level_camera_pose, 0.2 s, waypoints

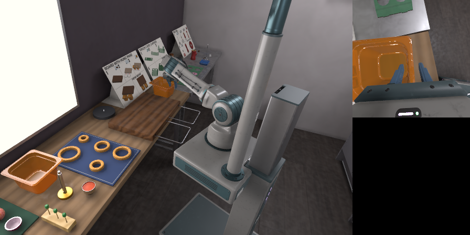R 26 736 1539, 18 92 34, 88 0 -47, 40. Base. Camera 833, 4 55 83, 100 -7 0
R506684635518592534588500453040 B500500500

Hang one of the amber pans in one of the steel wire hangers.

R506685635518592534588500453040
